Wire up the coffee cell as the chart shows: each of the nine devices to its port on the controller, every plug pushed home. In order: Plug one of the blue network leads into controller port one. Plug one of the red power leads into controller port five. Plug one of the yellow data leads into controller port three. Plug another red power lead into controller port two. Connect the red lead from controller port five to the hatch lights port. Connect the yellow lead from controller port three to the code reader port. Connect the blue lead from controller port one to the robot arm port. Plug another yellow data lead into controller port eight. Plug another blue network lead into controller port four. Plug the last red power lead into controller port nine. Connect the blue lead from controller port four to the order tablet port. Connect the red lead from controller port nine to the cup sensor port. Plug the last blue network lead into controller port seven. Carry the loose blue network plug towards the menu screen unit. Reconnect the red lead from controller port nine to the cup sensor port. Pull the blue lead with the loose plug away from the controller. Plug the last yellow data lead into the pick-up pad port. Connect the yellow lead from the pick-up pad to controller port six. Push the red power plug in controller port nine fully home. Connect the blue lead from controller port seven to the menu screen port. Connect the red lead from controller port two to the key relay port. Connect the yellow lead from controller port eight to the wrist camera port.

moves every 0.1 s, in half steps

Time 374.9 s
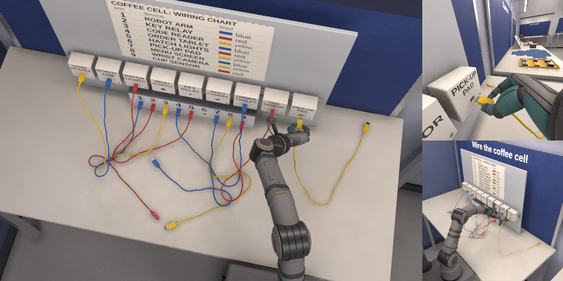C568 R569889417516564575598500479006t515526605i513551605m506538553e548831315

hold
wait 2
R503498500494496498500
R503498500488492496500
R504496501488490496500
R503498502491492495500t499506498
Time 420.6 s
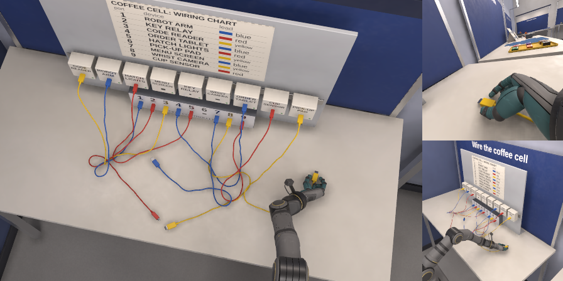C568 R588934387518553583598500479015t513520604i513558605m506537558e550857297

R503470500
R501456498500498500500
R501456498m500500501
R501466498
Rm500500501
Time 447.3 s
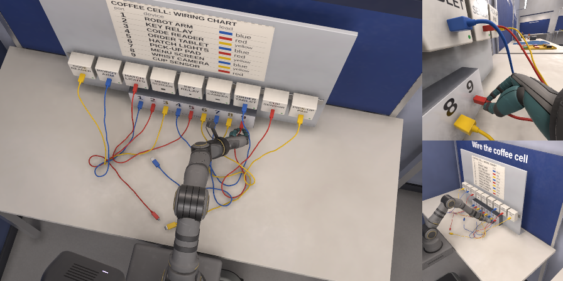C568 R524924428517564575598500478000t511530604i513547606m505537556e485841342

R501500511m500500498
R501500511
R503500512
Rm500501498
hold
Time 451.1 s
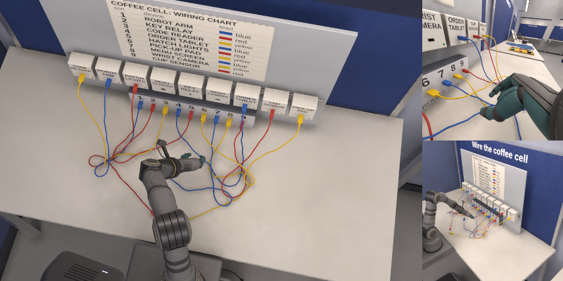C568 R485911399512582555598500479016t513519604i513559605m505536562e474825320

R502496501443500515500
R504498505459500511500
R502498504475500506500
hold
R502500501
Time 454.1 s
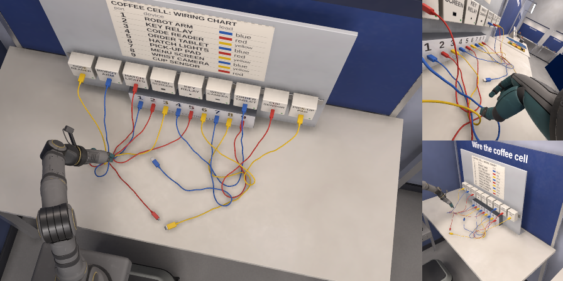C568 R411911401507594534598500479016t513519604i513559605m505536562e402826325

hold
hold
hold
hold
R525502494507488498500
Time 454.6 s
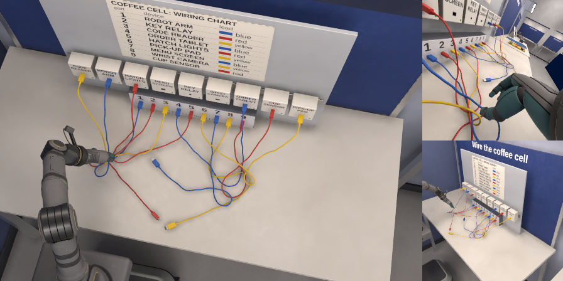C568 R411911401507594534598500479016t513519604i513559605m505536562e402826325

R551506489514476498500
R581510479524460498500
R597512476528452499500
R594512474527452501500
R585512475526456502500
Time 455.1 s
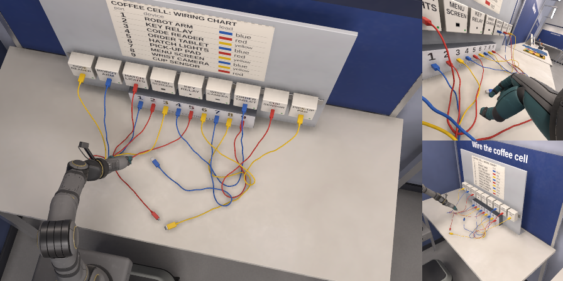C568 R426913398497587549600500506016t513519604i513559605m505536562e405821313

R575512477523460503500
R567512478519464505500
R559510482515468504500
R555510484514472505500
R554510486514474505500
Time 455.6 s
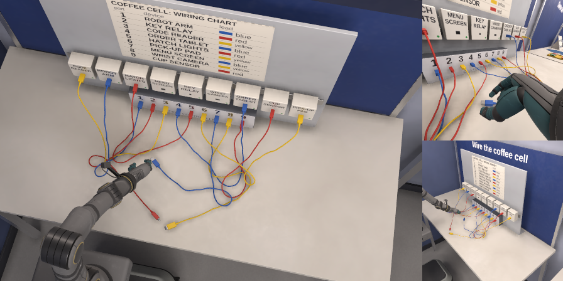C568 R440915395481579558595499531016t513519604i513559605m505536562e408820309

R555512487515472507500
R560512488517468508500e562512508
R563512488517466511500
R565518487517464511500
R563534490517462513500
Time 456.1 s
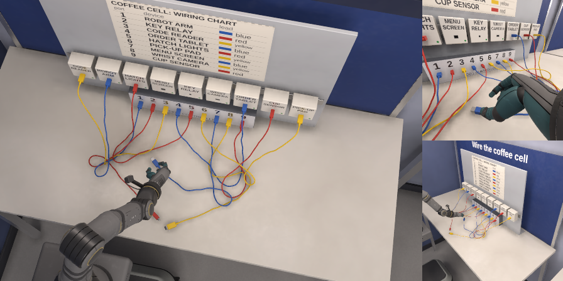C568 R453917392464571561586500551016t513519604i513559605m505536562e421823311

R552546495514468511500
R530548500510478507500
R510536503
R499522504
hold
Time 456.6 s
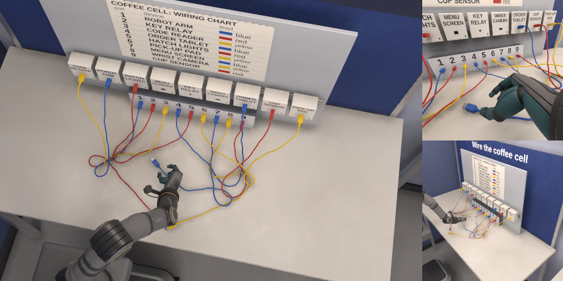C568 R459925392451564559577500563016t513519604i513559605m505536562e436831315

hold
hold
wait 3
R497498500
hold
hold
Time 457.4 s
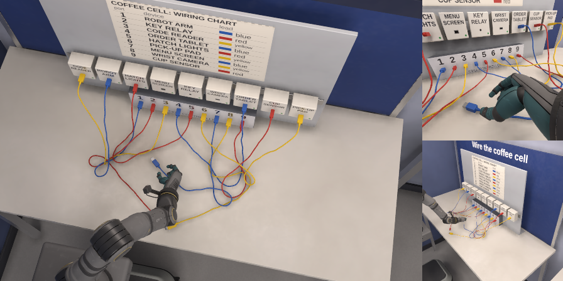C568 R459925392452564559577500563016t513519604i513559605m505536562e436831315

hold
hold
R489504514
R477510530
R464520543499502502500
R463528545
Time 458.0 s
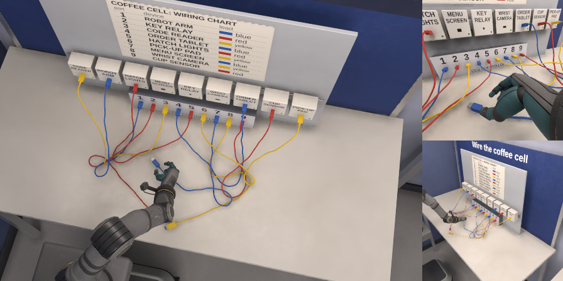C568 R455927396451564559577500563016t513519604i513559605m505536562e436832317

R470534535
R479536524
R490532513
R495524506
R499514502
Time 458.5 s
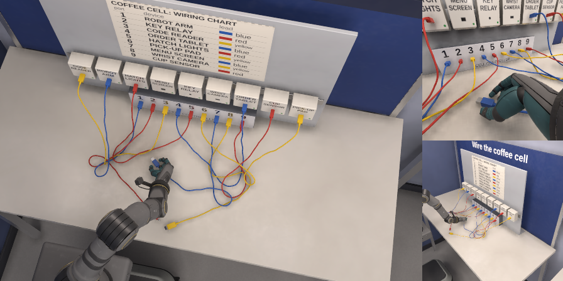C568 R451933401452564559578501563016t513519604i513559605m505536562e438836323

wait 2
Rt500501500
hold
Rt499501500
Rt500505500i500495500
hold
Rt500505500i500494500
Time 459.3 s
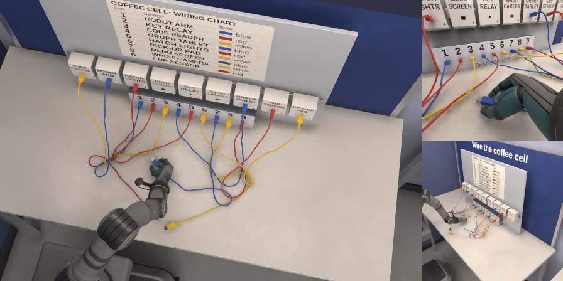C568 R451934401452564559578500563011t513523604i513556606m505536562e438837324

R500500500500500500500t499504500i500494500
Rt499504500i500494500
Rt499504500i500493500
Rt499501500i500497499
Rt500506498i501493497m500500499
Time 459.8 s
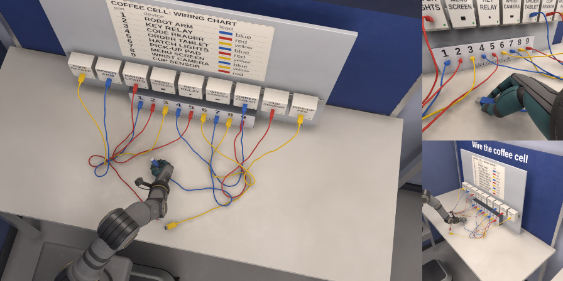C568 R451934401452564560578500563005t513526605i513551606m505536562e438837323

Rt501511496i502488495m500500497
Rt501514495i503486495
Rt500510497i501491497m500500497
Rt499506498i500494498m500500497
hold
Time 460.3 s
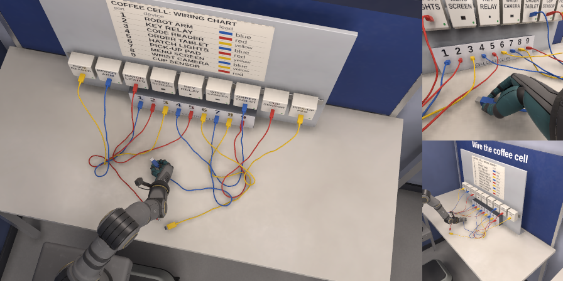C568 R451934401452564559578500563004t513527604i513550605m506536558e438837324

Rt500506498m500500497
hold
hold
R505470496500502500500
R512440494501506498500
R514410505501518498500
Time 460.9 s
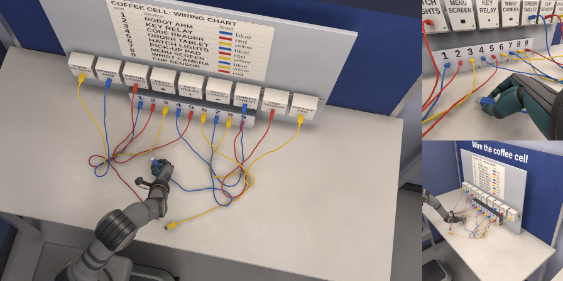C568 R452930401453564560579500562004t513526604i513550605m506536556e436834321

R511402521501530498500
R505410539500542500500
R502422550500546500500
R499432554500548500500t501507498m500501499
R497438556500548500500t501509498i501492498
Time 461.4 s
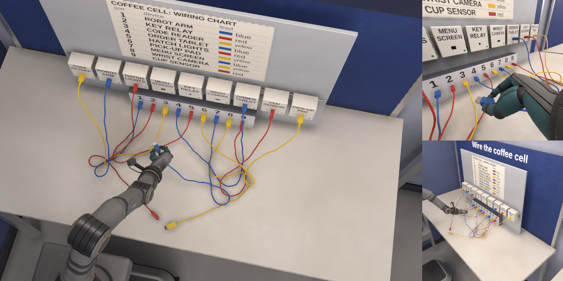C568 R454912408472564571593499537004t513527604i513550605m506537555e421825318

R496440558500548500500t501510497i502491497m500501498
R496442558500548500500t501512497i502488496
R496440558500548500500t501512496i502487495
R496442558500546500500t501513496i502486495m500500499
R500442566500546500500
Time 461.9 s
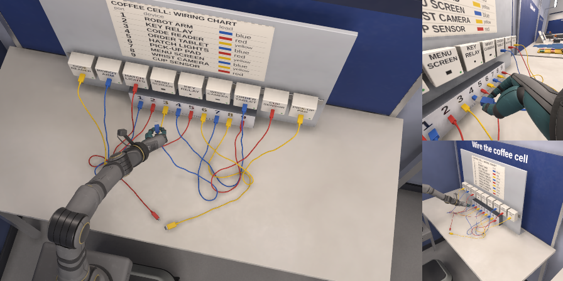C568 R454899421498564577600499504004t513527604i513550605m506538553e409825322

R503446578500546500500t502511497i502488496
R507456583499538502500t502510497i502490496
R508468582499524502500t502511497i502489496
R510480569499512502500t501513496i502487495
R511488551
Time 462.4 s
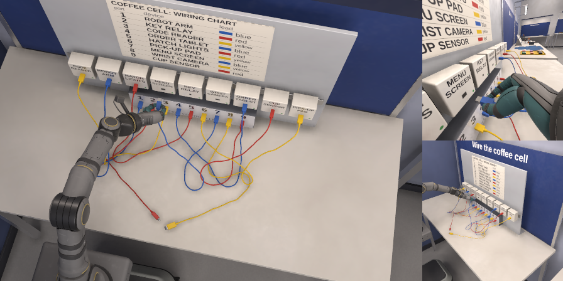C568 R456890437516564575598500480004t513527604i513550605m506538553e408832335

R507494530500502500500
R506496515t502512496i502488496
Rt501507498i501493498
Rt501505498i501494498
Rt501505499m500500501
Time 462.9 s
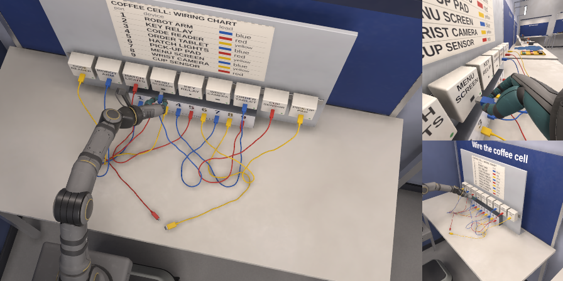C568 R457889441516564575598500479005t513527604i513550605m506538553e408835338

hold
hold
R500500503493504502500
R502500504486508505500
R501500506484510505500
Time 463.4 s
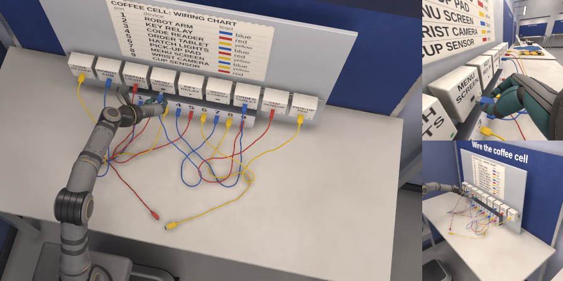C568 R457889441517567573597500477005t513526605i513550605m506538554e409835339

R502500504486508505500
R500500503490504503500
hold
hold
hold
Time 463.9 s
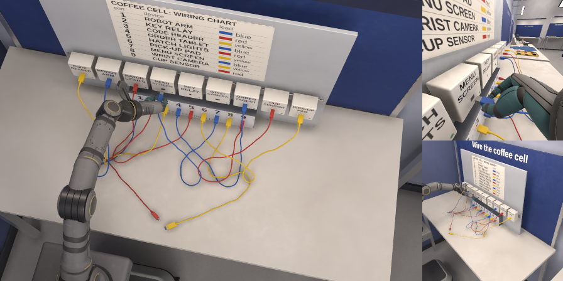C568 R457890442518572567597500474005t513526605i513550605m506538554e410837341

hold
R502498501500498503500t501507498m500500501
R503496502501496506500
R504496505
R504498508
R504500511
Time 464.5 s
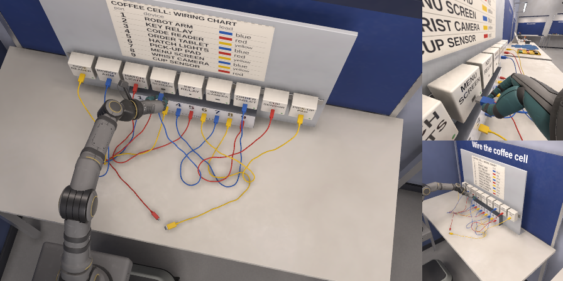C568 R457889443515572568597502476005t513527604i513550605m506538555e411838341

R503500512
R505500514500502503500
R503500512502504504500
R503500510
hold
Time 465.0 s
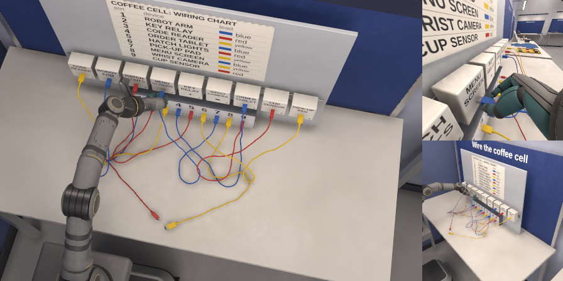C568 R458890445515572568596504474004t512527604i513550605m506538555e412840343

R501498506t502508498i501492498m500500499
Rt503509497i502490497
Rt503511497i502489497
Rt503512496i502487495m500500499
R500500503500500500500t503513496i502486495
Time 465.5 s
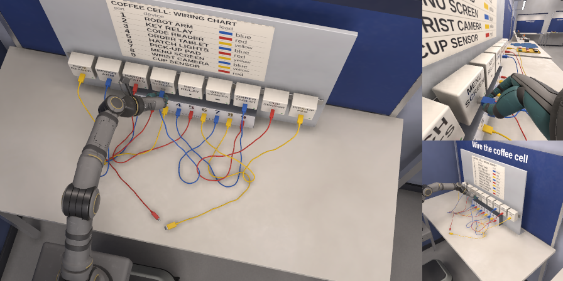C568 R458889445515572568596504474004t512528604i513550606m506538553e412840343

Rt503514495i502485494
hold
R500502503500502500500t504520492i504480491
R499504504500504503500t505525488i505474487
R498504506502506504500t505526488
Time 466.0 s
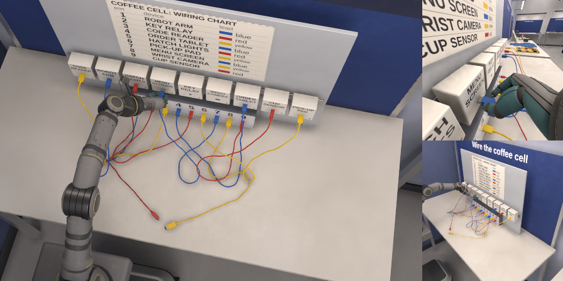C568 R457890445516572568596505472002t513529604i513550605m506538553e412841343

R500502507
R501502511i505473487
R502502514
R502502517
R502500514
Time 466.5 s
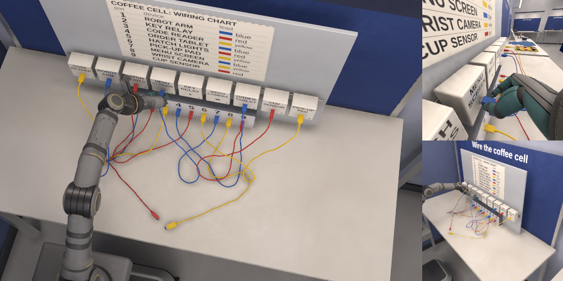C568 R458890447516572568595506471002t511529603i513550606m506538553e412842345

R503502515
R502502514
hold
hold
R499504514500500500500t508523490i506472486
R499504517498502499500t509527487i507469483
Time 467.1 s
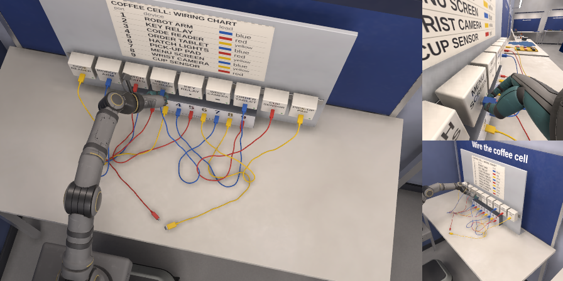C568 R458889447517572567595506470002t510530603i513551606m506538553e412843346

Rt509528486i507468482
R501504516
R501502511501500498500
hold
hold
